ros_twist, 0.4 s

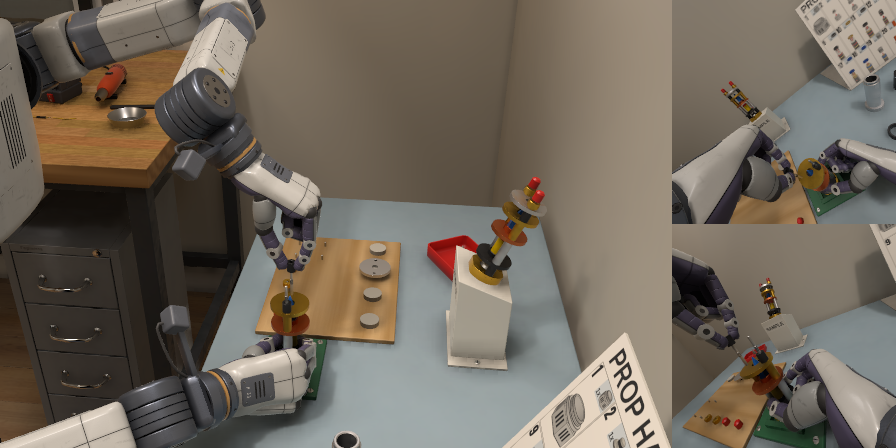R 539 -107 864, 5 93 -36, 99 -1 12, 7, tips 22 31 124, 17 63 125, 6 43 72, -10 40 64, -21 39 58. L 539 -83 982, 3 0 -100, -100 1 -3, 0, tips 15 -37 124, 16 -57 125, 7 -45 63, -11 -42 56, -22 -42 51. Base. Camera 677 -840 1475, -9 86 -50, 99 11 1

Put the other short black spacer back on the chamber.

right_twist: {linear: {x: 0.000, y: 0.000, z: 0.000}, angular: {x: 0.00, y: 0.00, z: 0.00}}
right_gripper: {position: 0.008}
right_thumb: {thumb_x: 0.000, thumb_y: 0.000, thumb_z: 0.000}
right_index: {index_x: 0.000, index_y: 0.000, index_z: 0.000}
right_middle: {middle_x: 0.000, middle_y: 0.000, middle_z: 0.000}
right_ring: {ring_x: 0.000, ring_y: 0.000, ring_z: 0.000}
right_little: {little_x: 0.000, little_y: 0.000, little_z: 0.000}
left_twist: {linear: {x: 0.000, y: 0.001, z: -0.025}, angular: {x: 0.00, y: 0.00, z: 0.00}}
left_gripper: {position: 0.000}
left_thumb: {thumb_x: 0.000, thumb_y: 0.000, thumb_z: 0.000}
left_index: {index_x: 0.000, index_y: 0.000, index_z: 0.000}
left_middle: {middle_x: 0.000, middle_y: 0.000, middle_z: 0.000}
left_ring: {ring_x: 0.000, ring_y: 0.000, ring_z: 0.000}
left_little: {little_x: 0.000, little_y: 0.000, little_z: 0.000}
cmd_vel: {linear: {x: 0.000, y: 0.000}, angular: {z: 0.000}}
